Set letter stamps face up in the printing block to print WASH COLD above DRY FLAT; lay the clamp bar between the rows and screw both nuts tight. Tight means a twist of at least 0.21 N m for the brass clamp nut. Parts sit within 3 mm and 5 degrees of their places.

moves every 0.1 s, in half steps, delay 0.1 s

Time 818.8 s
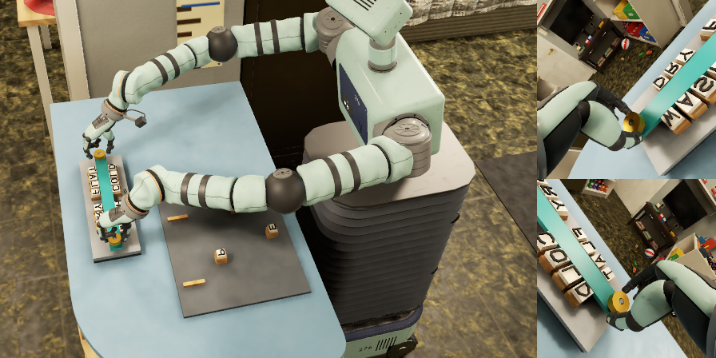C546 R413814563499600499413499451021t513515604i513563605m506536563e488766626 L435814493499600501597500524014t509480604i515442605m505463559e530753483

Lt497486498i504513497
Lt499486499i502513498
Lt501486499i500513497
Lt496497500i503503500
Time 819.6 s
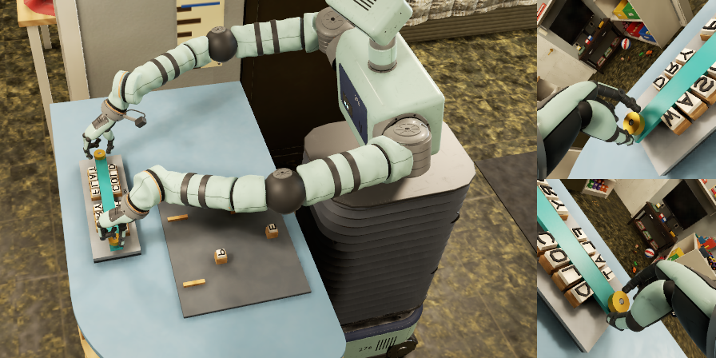C546 R413814563499600499413499451021t513515604i513563605m506536563e488766626 L435814493499600501597500524007t496475604i528447606m505463559e530753483

Lt514508500i487492500
Lt515507499i486494499
Lt510501499i490500499
Lt505494499i496507499
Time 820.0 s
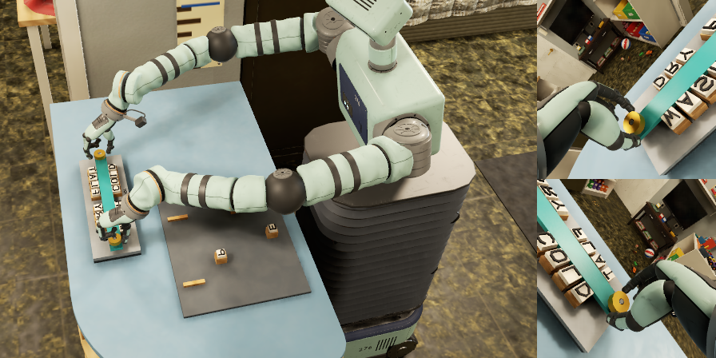C546 R413814563499600499413499451021t513515604i513563605m506536563e488766626 L435814493499600501597500524019t507482605i517439606m505463559e530753483

Lt502488498i499512498
Lt499488498i501512498
Li502511498
Lt498489498i503511498
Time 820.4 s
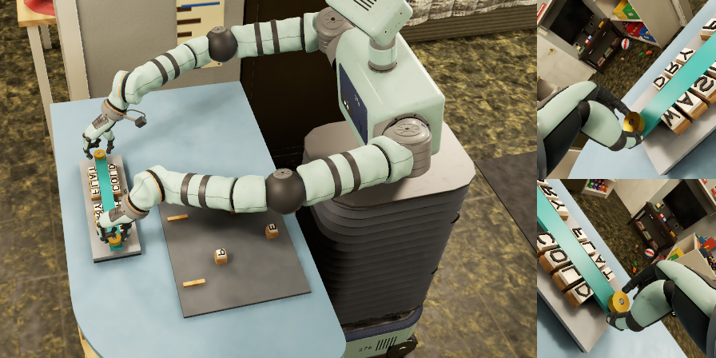C546 R413814563499600499413499451021t513515604i513563605m506536563e488766626 L435814493499600501597500524015t511480604i512442605m505463559e530753483

Lt497489498i504511497
Lt496488498i504512497
Lt496487498i505512497
Lt497486498i504513497
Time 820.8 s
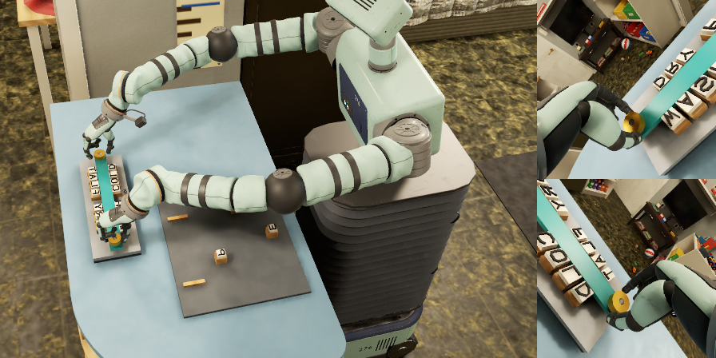C546 R413814563499600499413499451021t513515604i513563605m506536563e488766626 L435814493499600501597501524014t507479604i516443605m505463559e530753483

Lt498485498i503513497
Lt500486499i501513497
Lt496496500i503504500
Lt496499500i503501500
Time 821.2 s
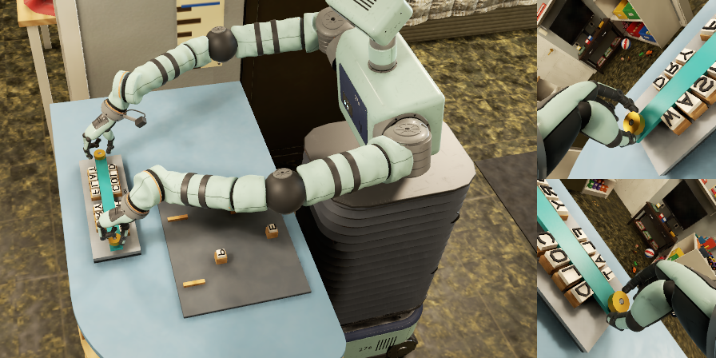C546 R413814563499600499413499451021t513515604i513563605m506536563e488766626 L435814493499600501597500524007t500475604i525447605m505463559e530753483

Lt495502500i503498500
Lt498503500i501497500
Lt505507500i496494500
Lt512508500i489492500
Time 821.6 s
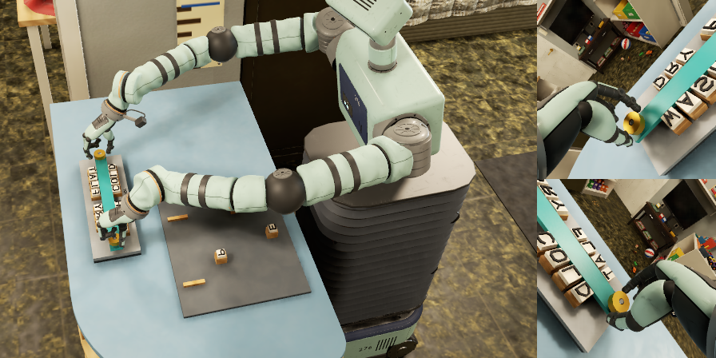C546 R413814563499600499413499451021t513515604i513563605m506536563e488766626 L435814493499600501597500524009t495475604i529446605m505463559e530753483

Lt515508500i485493500
Lt512503500i488498500
Lt507496499i493505499
Lt504490498i499511498
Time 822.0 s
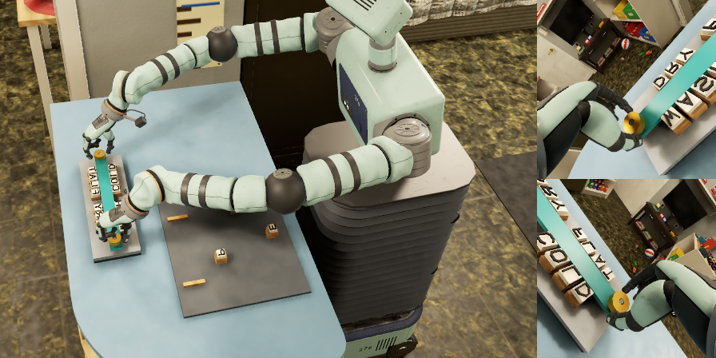C546 R413814563499600499413499451021t513515604i513563605m506536563e488766626 L435814493499600501597500524019t507482604i517438606m505463559e530753483

Lt502488498i501512498
Lt499489498i502511498
Lt498489498
Lt497489498i503511497
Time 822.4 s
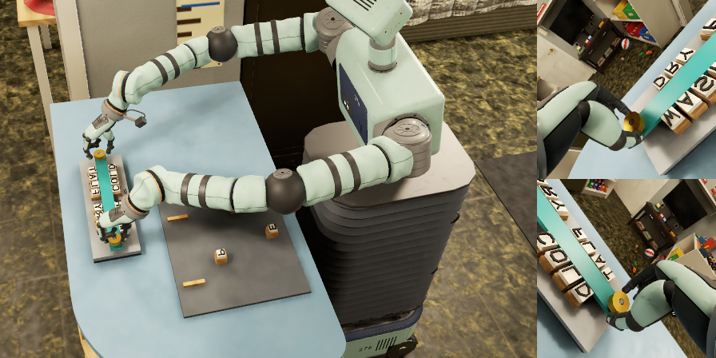C546 R413814562499600499413499451021t513515604i513563605m506536563e488766626 L435814493499600501597500524015t511480604i513442605m505463559e530753483

Lt496488498i504511497
Lt496487498i505512497
Lt497486498i505513497
Lt498486498i504513497
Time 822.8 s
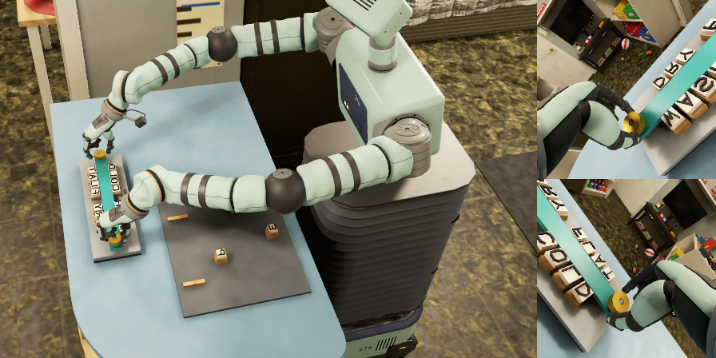C546 R413814563499600499413499451021t513515604i513563605m506536563e488766626 L435814493499600501597500524013t505478604i519443605m505463559e530753483

Lt499486499i501513497
Lt501486499i499513497
Lt496498500i503502500
Lt495501500i504500500
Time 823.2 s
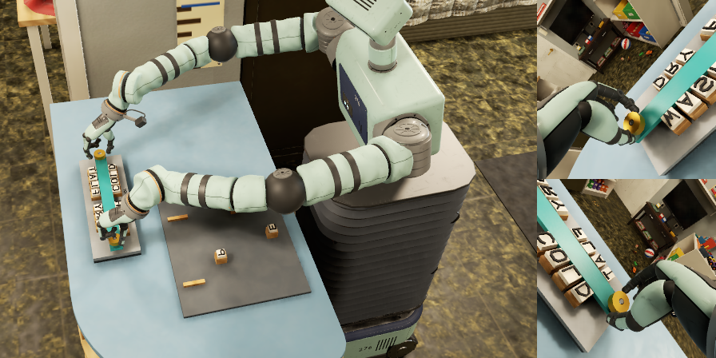C546 R413814563499600499413499451021t513515604i513563605m506536563e488766626 L435814493499600501597500524006t499474604i525447605m505463559e530753483

Lt496503500i503498500
L504498501t501505500i498495500
Lt509507500i491492500
Lt515508500i486492500
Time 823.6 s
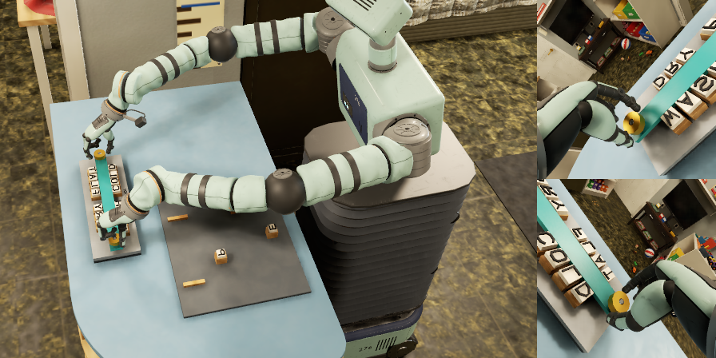C546 R413814563499600499413499451021t513515604i513563605m506536563e488766626 L435814493499600501597500524011t496477605i527444605m505463559e530753483

Lt514505499i487496499
Lt509500499i492502499
Lt505493499i497509499
Lt502488498i500512498
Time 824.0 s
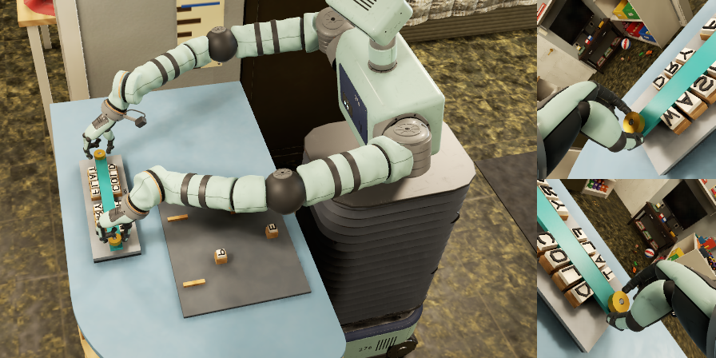C546 R413814563499600499413499451021t513515604i513563605m506536563e488766626 L435814493499600501597500524018t511482604i513440605m505463559e530753483

Lt499489498i501512498
Li502511498
Lt498489498i503511498
Lt497488498i504511497
Lt496487498i504512497
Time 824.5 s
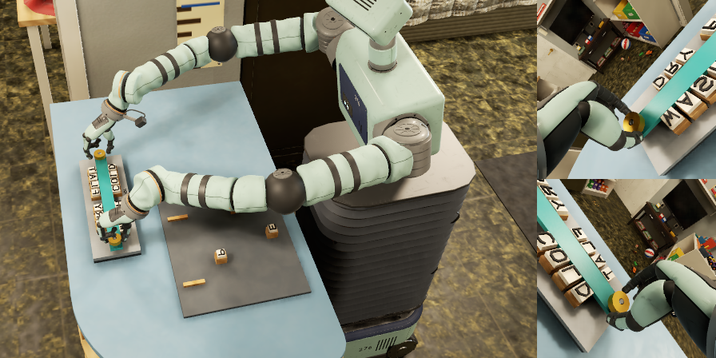C546 R413814563499600499413499451021t513515604i513563605m506536563e488766626 L435814493499600501597500524015t510480604i514442605m505463559e530753483

Lt496487498i504512497
Lt497486498i504513497
Lt498486498i503514497
Lt500486499
